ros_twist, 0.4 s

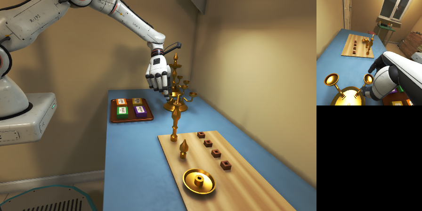R 700 95 104, 29 -15 -95, -48 -87 -1, 36, tips 21 27 177, 21 107 178, 9 63 102, -14 58 89, -31 57 81. Base. Camera 393 -678 392, 29 87 -39, 95 -30 5

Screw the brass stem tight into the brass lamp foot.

twist: {linear: {x: -0.009, y: -0.002, z: 0.052}, angular: {x: 0.00, y: 0.01, z: 0.00}}
gripper: {position: 0.035}
thumb: {thumb_x: 0.000, thumb_y: 0.000, thumb_z: 0.000}
index: {index_x: 0.000, index_y: 0.000, index_z: 0.000}
middle: {middle_x: 0.000, middle_y: 0.000, middle_z: 0.004}
ring: {ring_x: 0.000, ring_y: -0.004, ring_z: 0.008}
little: {little_x: 0.001, little_y: -0.001, little_z: 0.006}
cmd_vel: {linear: {x: 0.000, y: 0.000}, angular: {z: 0.000}}
